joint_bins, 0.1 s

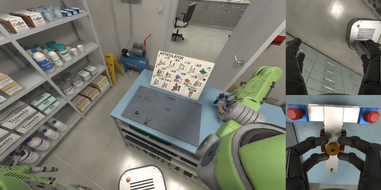R joints 56 32 59 12 133 130 -164, 393 -667 113, 0 0 -100, -48 -88 0, 16, tips 19 -16 131, 18 16 131, -18 16 130, -18 -16 131. L joints 65 -52 93 77 106 164 131, 202 461 87, 0 0 -100, 0 -100 0, 126, tips 18 74 147, 18 -74 147, -18 -74 147, -18 74 147. Torso joints 747. Base. Head -10 50. Camera 108 -15 690, 63 -11 -77, -17 -98 0

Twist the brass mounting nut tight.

128 128 128 128 128 128 128 33 128 128 128 128 128 128 128 128 128 128 128 128 128 128 128 128 128 128 128 255 128 128 128 128 128 128 128 128 128 128 128 128 128 128 128 128 128 128
